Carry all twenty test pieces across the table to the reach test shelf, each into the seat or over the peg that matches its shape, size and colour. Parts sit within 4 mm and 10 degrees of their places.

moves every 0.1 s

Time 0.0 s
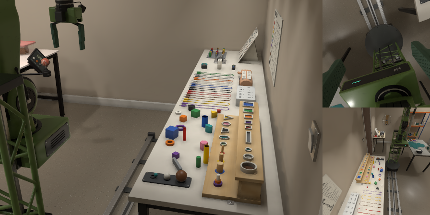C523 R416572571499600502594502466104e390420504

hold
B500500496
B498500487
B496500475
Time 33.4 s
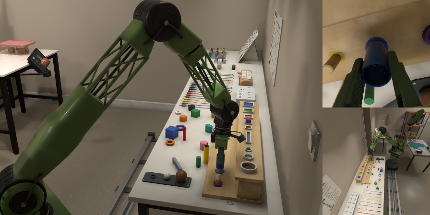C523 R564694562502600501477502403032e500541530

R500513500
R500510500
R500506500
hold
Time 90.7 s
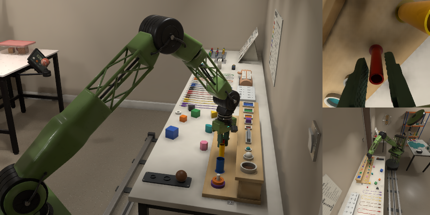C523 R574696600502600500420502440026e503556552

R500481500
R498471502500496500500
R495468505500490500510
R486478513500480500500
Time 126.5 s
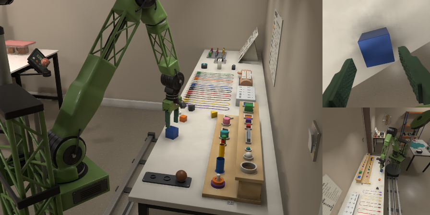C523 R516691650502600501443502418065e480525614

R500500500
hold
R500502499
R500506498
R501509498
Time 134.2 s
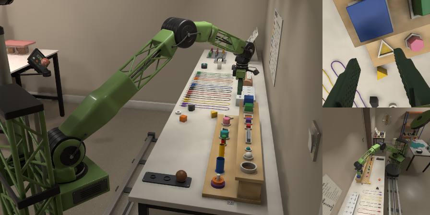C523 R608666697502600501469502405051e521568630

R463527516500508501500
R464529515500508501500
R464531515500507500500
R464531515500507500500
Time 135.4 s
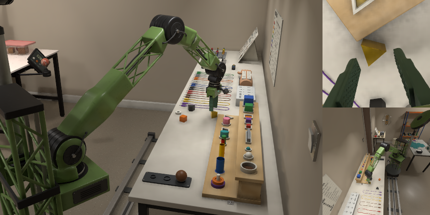C523 R578695710502600501450502413051e510567643

hold
R501508500
R501516500
R501521501
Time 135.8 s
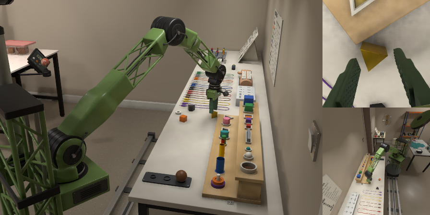C523 R578700710502600501450502413051e511569644

R500520500
R500516500
R500509500
R500503500
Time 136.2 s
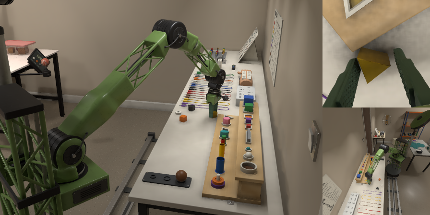C523 R578705710502600501450502413051e512573646

hold
R500500500500500500476
hold
hold
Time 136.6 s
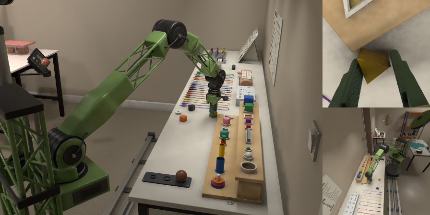C523 R578705710502600501450502413036e513573646

hold
hold
hold
R500500500500500500492
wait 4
R500493500
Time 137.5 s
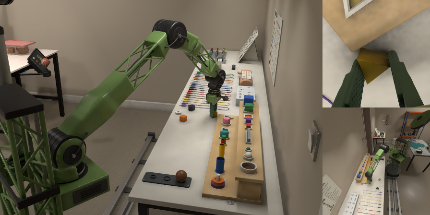C523 R578705710502600501450502413034e513573646

R501485499500501500500
R506475495500504500500
R512471490500507500500
R522476482500510500500
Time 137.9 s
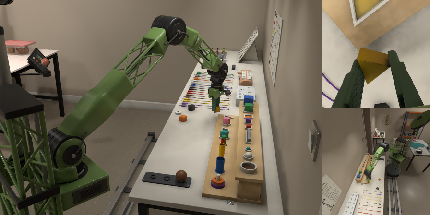C523 R582694707503600501444502417034e512568642

R530486475500512500500
R531497474500510501500
R526502478500508500500
R516507486500505500500
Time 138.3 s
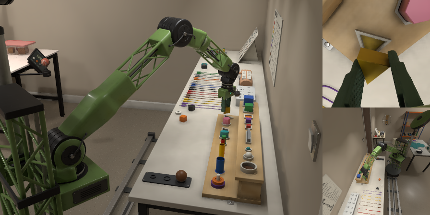C523 R594693697502600501432502427034e518569635

R507509493
hold
R500502500
hold
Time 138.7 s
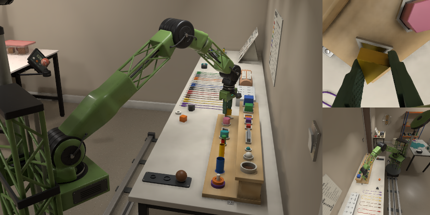C523 R595695696502600501432502427034e520570634

hold
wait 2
R501506500
R501511500
R501512500
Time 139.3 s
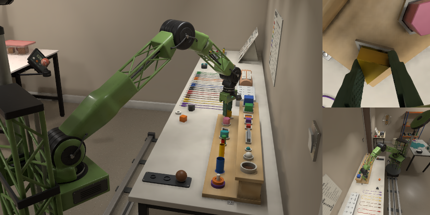C523 R595698696502600500432502427034e521572635

R500509500
R500507500
R500505501
hold
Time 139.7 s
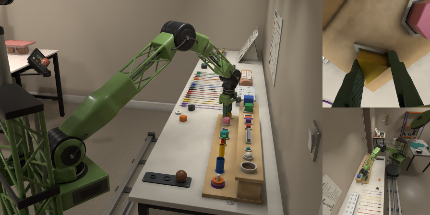C523 R595701696502600501432502427034e522573635

hold
hold
R500500500500500500514
R500500499500500500510
hold
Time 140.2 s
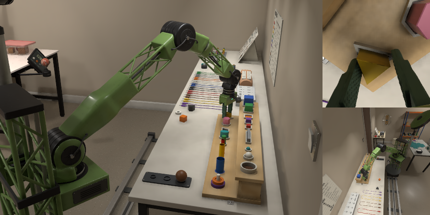C523 R595701696502600501432502427045e522573635

R500500500
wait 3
R500492500
R499483501
R493475506500499500500
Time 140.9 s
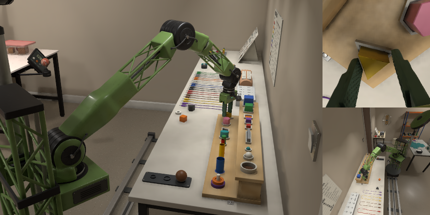C523 R595697696502600501432502427045e521571635

R485475513500497500500
R473482522500492500500
R465490530500487500503
R460498535500485500503
